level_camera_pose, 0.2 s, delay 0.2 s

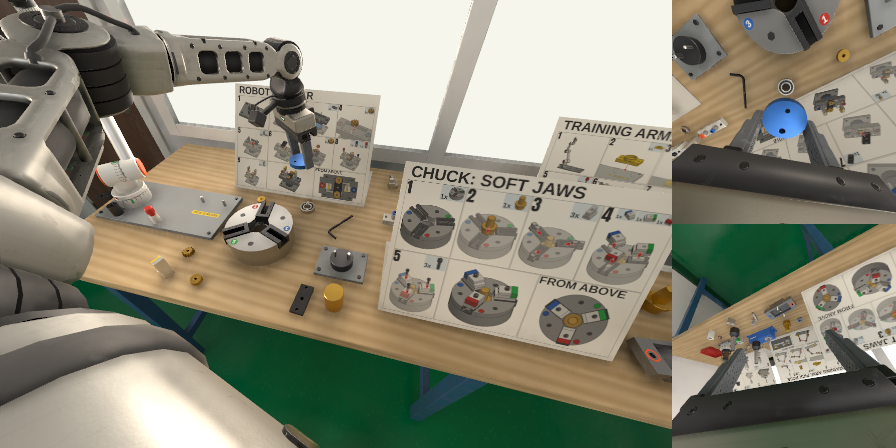R 475 165 -67, 27 82 50, -88 0 48, 110. L -83 324 544, 8 99 6, -56 0 83, 56. Base. Head 29 46. Camera 499, 0 72 70, 100 0 0
R619541233527582550412500548110 L479581386508599506444500583056 B500500500 E500500

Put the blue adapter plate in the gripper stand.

L484586376509599504459500591046
